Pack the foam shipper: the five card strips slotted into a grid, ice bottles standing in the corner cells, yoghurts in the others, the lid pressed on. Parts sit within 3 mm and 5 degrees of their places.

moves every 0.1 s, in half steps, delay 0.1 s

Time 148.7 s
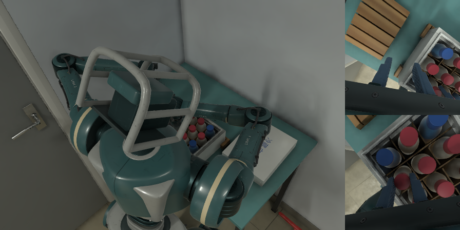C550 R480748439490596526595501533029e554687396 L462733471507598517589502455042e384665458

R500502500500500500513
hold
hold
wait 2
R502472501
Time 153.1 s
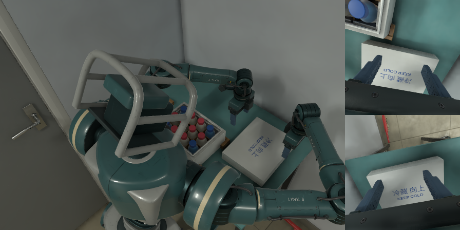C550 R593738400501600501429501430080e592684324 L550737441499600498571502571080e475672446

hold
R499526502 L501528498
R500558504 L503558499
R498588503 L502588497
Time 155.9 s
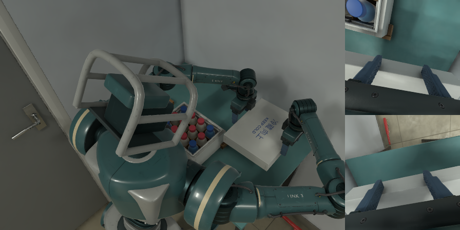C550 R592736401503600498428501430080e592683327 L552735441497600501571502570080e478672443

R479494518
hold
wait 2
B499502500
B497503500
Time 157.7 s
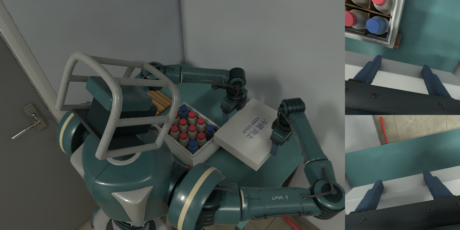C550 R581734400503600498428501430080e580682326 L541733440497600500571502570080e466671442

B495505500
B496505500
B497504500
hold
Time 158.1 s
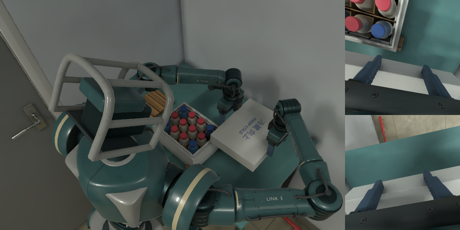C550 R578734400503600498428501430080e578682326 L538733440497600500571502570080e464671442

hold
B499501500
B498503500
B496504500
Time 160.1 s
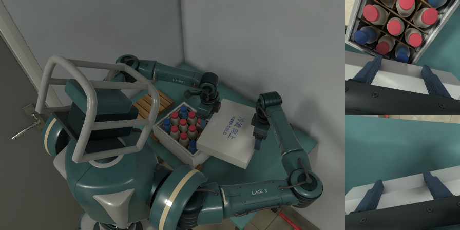C550 R564733412504600499458501409080e569683340 L512733435497600500541501591080e439666455

R405496593501438510500 L437496474498438492500
R398500592501438510500 L444494478499438493500
R396500589501438510500 L451492477499438493500
R392498584500436509500 L457490478501436494500
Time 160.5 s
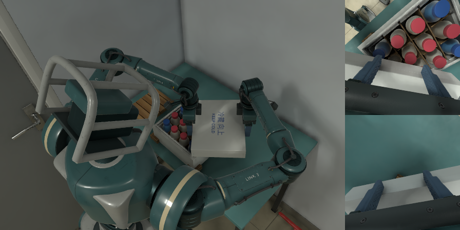C550 R552733431504600501498501400080e562683359 L495734431498600498501502600080e426664460

R385500583499438511500 L460492485501438494500
R378500583497438510500 L463492493504438493500
R374500579497438510500 L464494498504438493500
R374500570495440509500 L468498500504440493500
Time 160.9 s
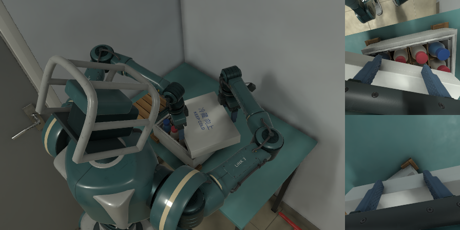C550 R535733449504600502539501408080e548681377 L483733426499600498460502592080e418662463

R390510553495448509500 L479506504505448496500e480492503
R412522536495460509500 L492516510505460496500e490496501
R439534514494476506500 L504526514505476496500
R460538498494488506500 L510530515
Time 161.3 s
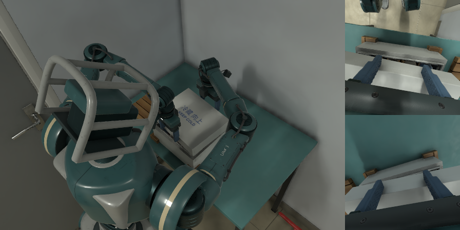C550 R519735461502600503565501424080e535682388 L476736424500600498435502576080e415662463

R471528491 L514518517
hold
L518496517505496496500
L515496518
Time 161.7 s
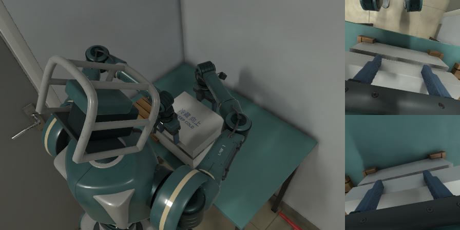C550 R517740462502600503567501425080e535684388 L476740423500600497433502574080e415664463

R475504488
R470510488491496509500 L514504517504496497500
R467520486491494509500 L512510516503494499500
R467526486 L512516516504494497500
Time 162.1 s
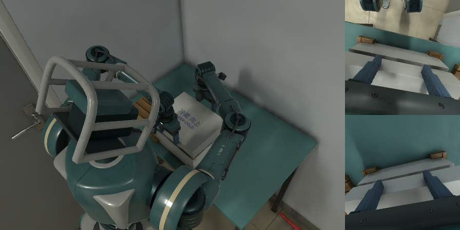C550 R516741462501600503567501426080e534685388 L475741423499600496432502574080e416665464

R469528485492496507500 L514518517
R472528484 L515520518
R473528487 L517520519
R472524484
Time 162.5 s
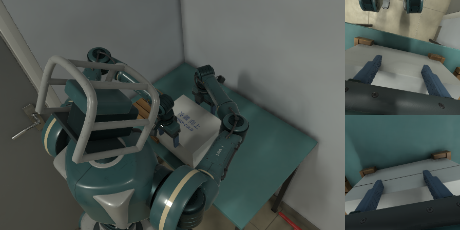C550 R516745462501600502568501427080e533686388 L475744423499600497432502573080e416666464

R472522484 L515516518
hold
hold
R482520492 L505508507
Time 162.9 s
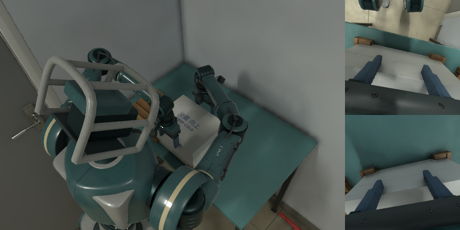C550 R516745462501600502568501427080e532686389 L475745423500600497432502573080e416667464

R488518500 L497502496
R494510506 L491482491
R501488507 L486456488
R504458505 L489420491
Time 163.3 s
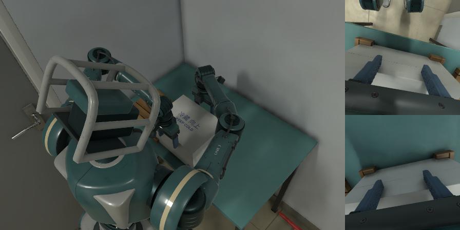C550 R515747463499600500569501427080e530687390 L474743422501600498431502572080e416666464

R504434505 L491402495e479440493
R503416502 L495408497
R502412501 L496430495
R502428501 L497464496
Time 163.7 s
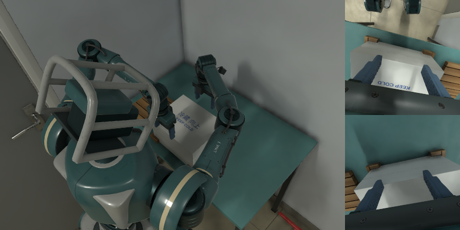C550 R516732464498600499569501427080e530681391 L472725421501600499431502572080e411656463

R502448501
R500474500 L500500500
L500500500
R500500500
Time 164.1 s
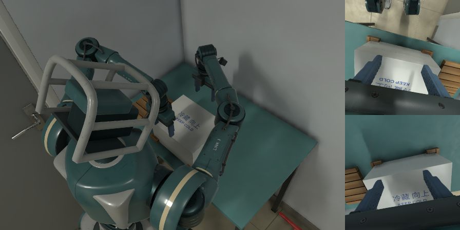C550 R516723464498600499569500427080e529674391 L472722420501600498431501572080e411654462

hold
hold
hold
hold
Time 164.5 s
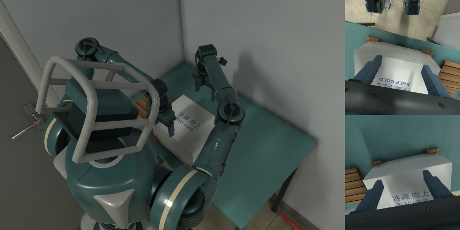C550 R516723464498600499569500427080e529674391 L472721420501600499431501572080e411654462

hold
hold
hold
hold
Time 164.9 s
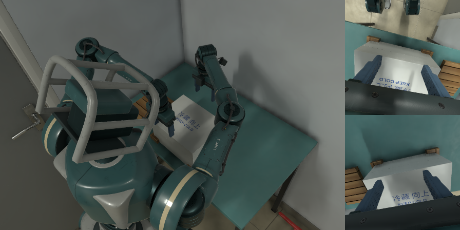C550 R516723464498600499569500427080e529674391 L472722420501600499431501572080e411654462

done
